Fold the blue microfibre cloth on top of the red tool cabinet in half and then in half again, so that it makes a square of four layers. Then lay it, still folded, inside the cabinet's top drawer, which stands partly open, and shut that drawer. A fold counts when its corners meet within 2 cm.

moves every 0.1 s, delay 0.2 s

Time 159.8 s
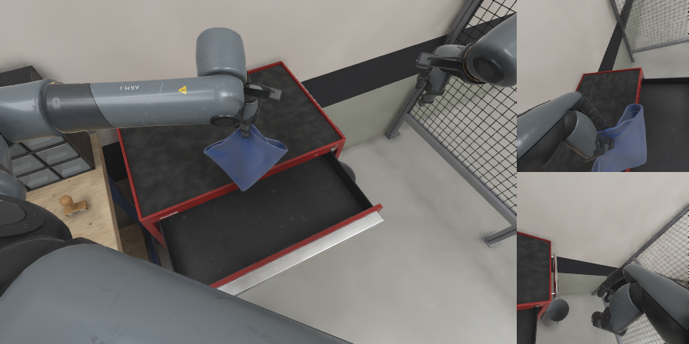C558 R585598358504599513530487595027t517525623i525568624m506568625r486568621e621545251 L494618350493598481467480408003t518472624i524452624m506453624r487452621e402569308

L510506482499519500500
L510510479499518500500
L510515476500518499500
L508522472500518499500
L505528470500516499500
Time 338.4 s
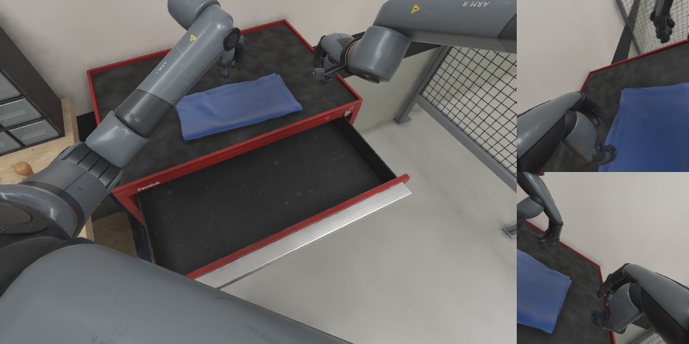C558 R540608386495595532486468594025t517526624i525567625m506567624r486568621e589532284 L484615397497600498458497409044t517483623i526423624m506423624r485423621e427599306

R541493465492508499500 L537502503499526500500
R540495465494513500500 L533507506499524499500
R538497468495516500500 L527510507499521499500
R534498471496517500500 L522511508499519500500
R530499474496515500500 L519510507499516500500
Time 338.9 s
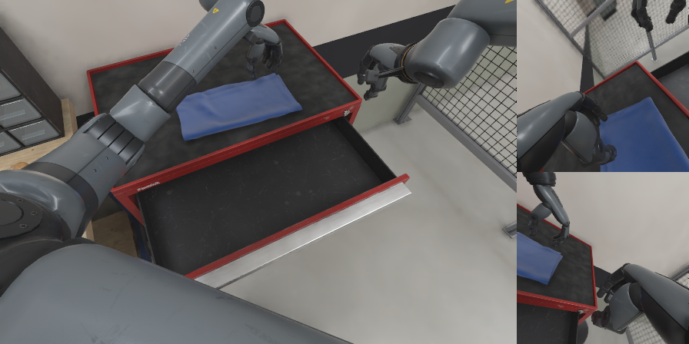C558 R562604367499598520500480598025t517526624i525567625m506567624r486568621e603521269 L504616399496600498420495440044t517483623i526423624m506423624r485423621e437592315

R526499479497513500500 L517508506500513500500
R523499482497511499500 L514507505500511500500
R516499487498508499500 L510504503500508500500
R507499494 L504501502500504500500
hold
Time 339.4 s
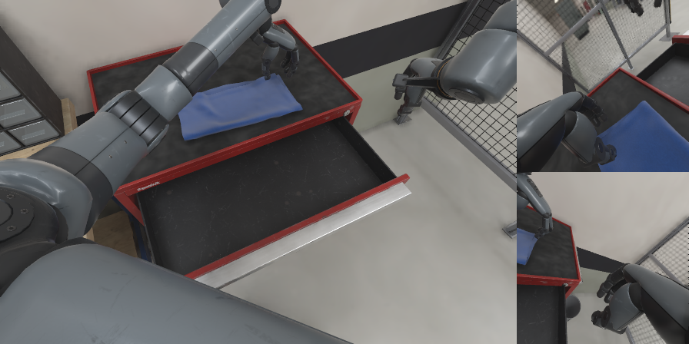C558 R577603355503599514524485596025t517526624i525567625m506567624r486568621e610517258 L513620403494600497407494464044t517483623i526423624m506423624r485423621e448585321

L499500500
hold
Le495498501
Le488491504
Le485486506
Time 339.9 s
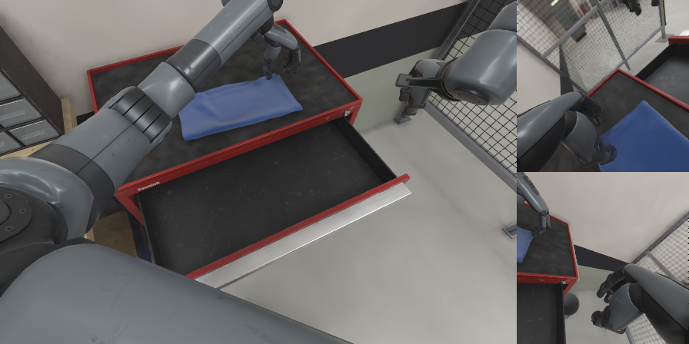C558 R578603354504599514526486596025t517526624i525567625m506567624r486568621e610517257 L514621403495600498406494466044t517483623i526423624m506423624r485423621e450584322

Le485483506
Le486481506
Le488480506
Le490479506
Le493484504
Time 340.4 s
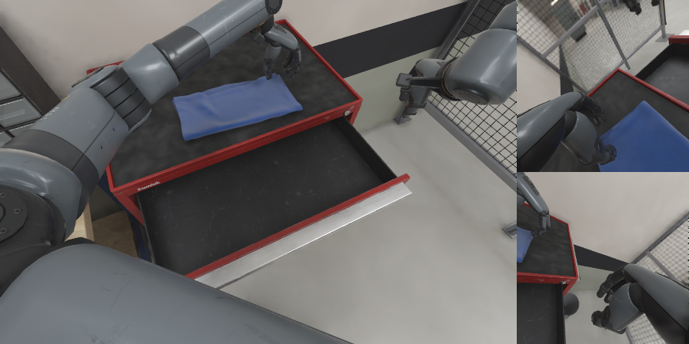C558 R578603354504599514526486596025t517526624i525567625m506567624r486568621e610517257 L514620403494600498406494466044t517483623i526423624m506423624r485423621e443577325

L499500500
hold
hold
hold
L501503500
L501509500
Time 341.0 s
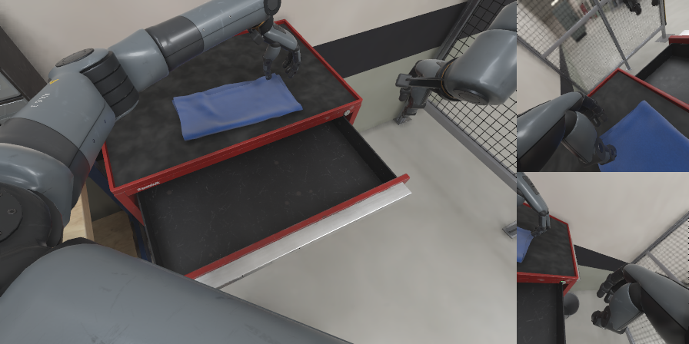C558 R578603354504599514526486596025t517526624i525567625m506567624r486568621e610517257 L514621403494600498406494466044t517483623i526423624m506423624r485423621e440570327

L501514500
L502516500
L502516499
L500515499
L500511499
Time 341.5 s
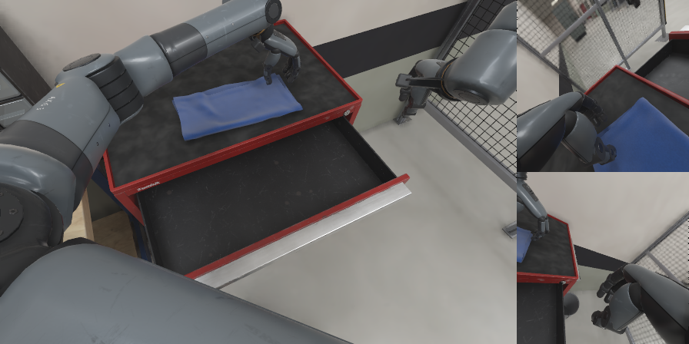C558 R578603354504599514526486596025t517526624i525567625m506567624r486568621e610517257 L514626403494600497406494466044t517483623i526423624m506423624r485423621e442572326

L501505500
L500503500
L500503499
hold
L499503500t501500500
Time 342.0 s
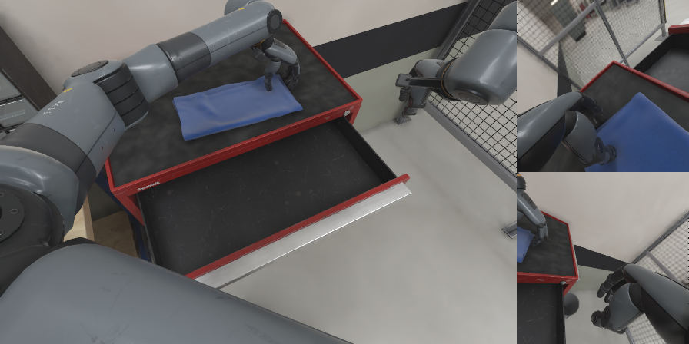C558 R578603355504599514526486596025t517526624i525567625m506567624r486568621e610517257 L515631403494600498406494466044t516484623i526423624m506423624r485423621e443574326

hold
L499503500500500500500
Lt501499500
Lt500495500i500504500m500505500r500505500
hold
Lm500505500r500505500
L500503500t500496500i500504500m500505500r500505500
Lt500496500i500504500m500505500r500505500
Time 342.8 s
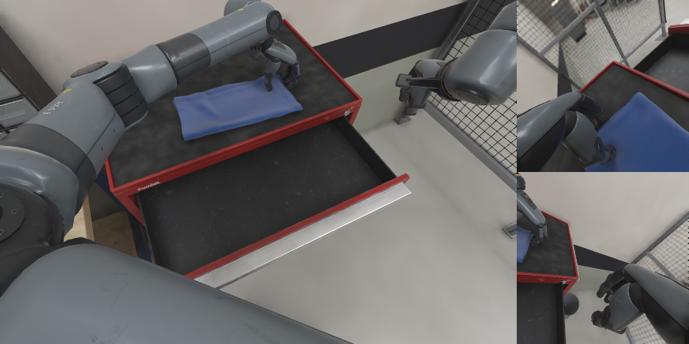C558 R578603355504599514526486596025t517526624i525567625m506567624r486568621e610517257 L515631403495600498406494466040t516482623i526425624m506426624r485426621e443575326

L500504500t500495500i500504500m500505500r500505500
Li500504500m500505500r500505500
L500503500t501494500i500504500m500505500r500505500
Lt501494500i500504500m500505500r500505500
Lt501494500i500504500m500505500r500505500
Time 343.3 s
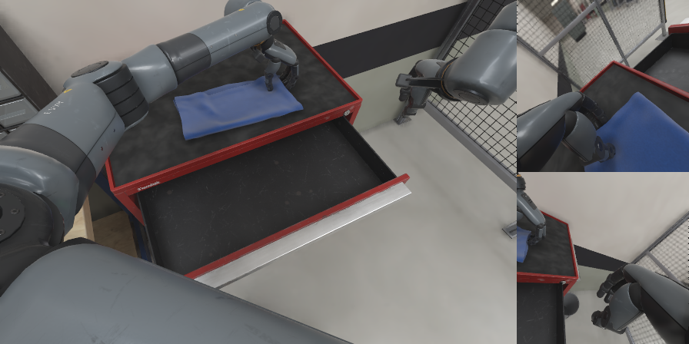C558 R578603355504599514526486596025t517526624i525567625m506567624r486568621e610517257 L515631403494600498406494466032t516480624i526431624m506433624r486434621e443575326

Lt501493500i500504500m500505500r500505500
Lt500493499i500504500m500505500r500505500
Lt500492499i500504500m500505500r500505500
Lt500492499i500504500m500505500r500505500
L500503500t501494500i500504500m500505500r500505500
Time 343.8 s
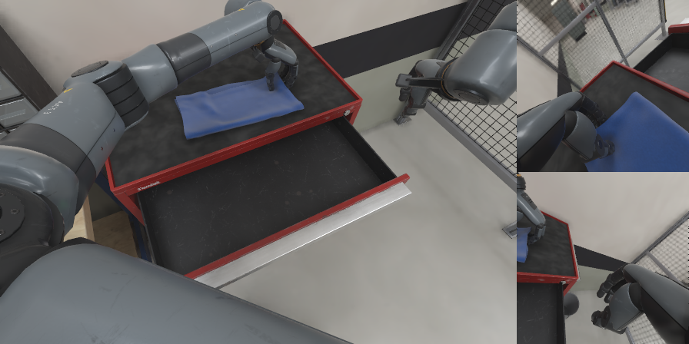C558 R578603355504599514526486596025t517526624i525567625m506567624r486568621e610517257 L515631403494600498406494466020t516475624i525437624m506441625r486441621e443575326

Lt501494500i500504500m500505500r500505500
Lt501494500i500505500m500506500r500505500
Lt501498499i500505500m500506499r500505500
Lt501498499i500505500m500506499
Li499506500
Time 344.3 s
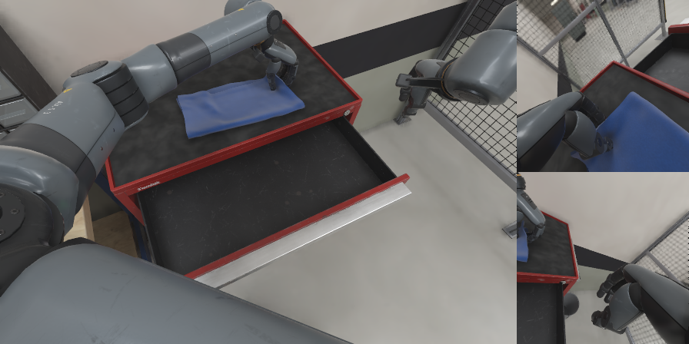C558 R578603355504599514526486596025t517526624i525567625m506567624r486568621e610517257 L515631403494600498406494466010t516471624i524442625m506447625r487448621e443574326

Li499506500
Li499507499
Lt501489498m500504498
L499503500t502483496i499506497m500506497r500501500
Lt503479494i499508496m500507496
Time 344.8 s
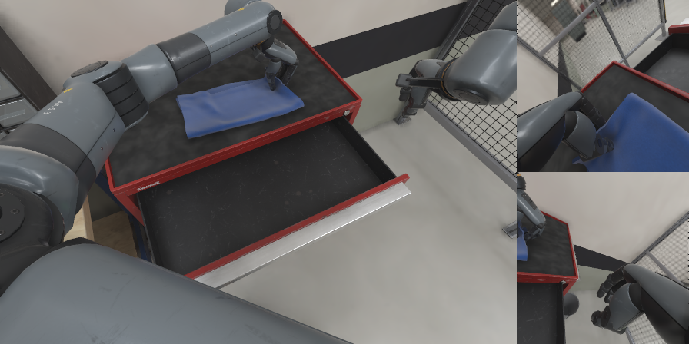C558 R578603355504599514526486596025t517526624i525567625m506567624r486568621e610517257 L515631403495600498406494466006t516473624i524449625m506451626r487452621e443574326

Li499509496
hold
hold
L499495500
L497490499
L497486499
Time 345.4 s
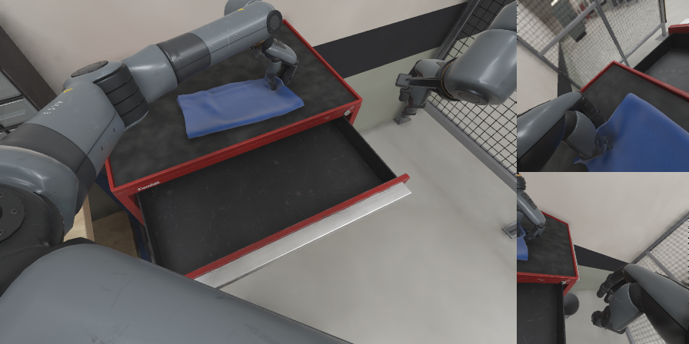C558 R578603355504599514526486596025t517526624i525567625m506567624r486568621e610517257 L515631403494600498406494466004t516470624i524450624m506451625r487452621e443575326

L497483499
L497482498
L497485498
L498491500
hold
